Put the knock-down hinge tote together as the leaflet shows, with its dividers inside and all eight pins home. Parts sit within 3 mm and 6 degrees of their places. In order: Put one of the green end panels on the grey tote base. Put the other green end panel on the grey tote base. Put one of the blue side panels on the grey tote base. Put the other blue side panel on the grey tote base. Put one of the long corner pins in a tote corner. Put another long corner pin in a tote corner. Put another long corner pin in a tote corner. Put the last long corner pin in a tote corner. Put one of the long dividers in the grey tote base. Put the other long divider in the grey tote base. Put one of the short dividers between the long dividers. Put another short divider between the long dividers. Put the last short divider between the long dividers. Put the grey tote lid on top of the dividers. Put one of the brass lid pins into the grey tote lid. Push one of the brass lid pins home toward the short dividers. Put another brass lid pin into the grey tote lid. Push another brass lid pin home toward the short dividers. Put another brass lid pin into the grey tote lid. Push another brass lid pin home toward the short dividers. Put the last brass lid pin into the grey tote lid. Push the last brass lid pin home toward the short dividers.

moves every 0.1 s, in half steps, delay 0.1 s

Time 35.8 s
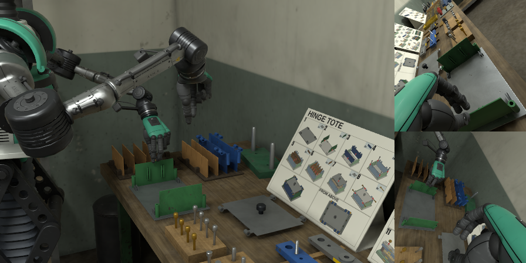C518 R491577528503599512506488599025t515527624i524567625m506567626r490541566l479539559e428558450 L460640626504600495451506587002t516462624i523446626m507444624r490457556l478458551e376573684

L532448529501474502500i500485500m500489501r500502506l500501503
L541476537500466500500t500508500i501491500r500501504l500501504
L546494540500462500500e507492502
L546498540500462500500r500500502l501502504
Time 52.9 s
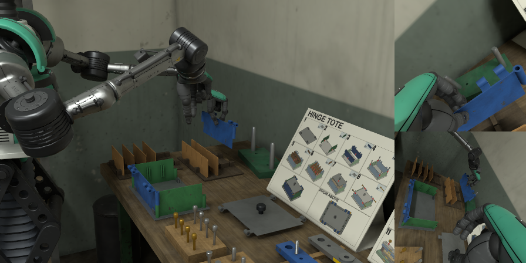C518 R492577528503599512506488599025t515527624i524567625m506567626r490541566l479539559e428558450 L513621658506600503409506459000t515460624i523448625m506448625r490458556l478458551e406573671

L458498401e493514496
L456498402
L456500402500502500500
L456500402
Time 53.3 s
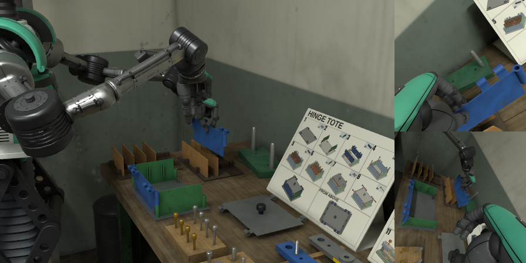C518 R492577528503599512506488599025t515527624i524567625m506567626r490541566l479539559e428558451 L504621637507600503409508459000t515460624i523448625m506448625r490458556l478458551e404576670

L458498403502500499500
L460500409
L461502415500500500500e516516473
L468510432e511514479
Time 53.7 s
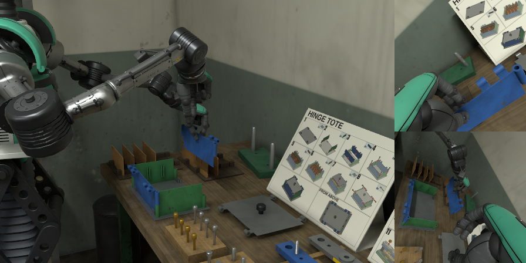C518 R492577528503599512506488599025t515527624i524567625m506567626r490541566l479539559e428558450 L496621617508600504409509459000t515460624i523448625m506448625r490458556l478458551e406581665

L481516458500500500500e506512484
L489516480
L496508493t501483494r500499500
hold
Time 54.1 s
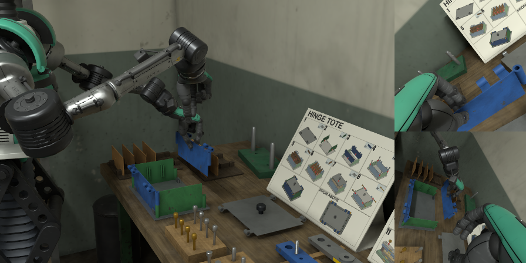C518 R492577528503599512506488599025t515527624i524567625m506567626r490541566l479539559e428558450 L492625609508600504409509459000t515460624i523448625m506448625r490458556l478458551e408583661

hold
hold
hold
hold
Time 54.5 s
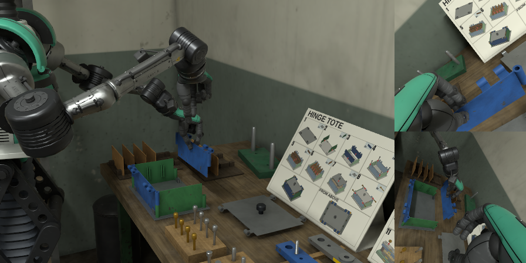C518 R492577528503599512506488599025t515527624i524567625m506567626r490541566l479539559e428558451 L492625609508600504409509459000t515460624i523448625m506448625r490457556l478458551e408584661

L498494501
hold
hold
hold
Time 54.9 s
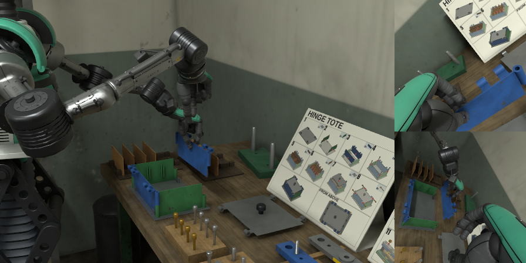C518 R492577528503599512506488599025t515527624i524567625m506567626r490541566l479539559e428558450 L492625609508600504409509459000t515460624i523448625m506448625r490457556l478458551e408584661

L500512500503504497500
L499530498505506495500
L498546499
L498552499
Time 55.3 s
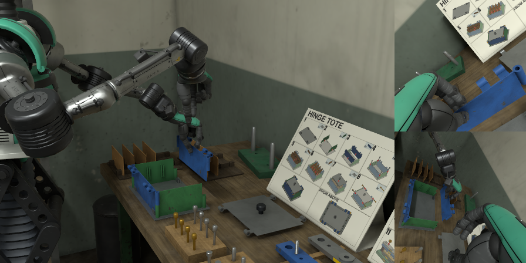C518 R492577528503599512506488599025t515527624i524567625m506567626r490541566l479539559e428558450 L492629609510599506408512461000t515460624i523448625m506448625r490457556l478458551e407585661

L496552499
L493544498
L490530494
L486518493
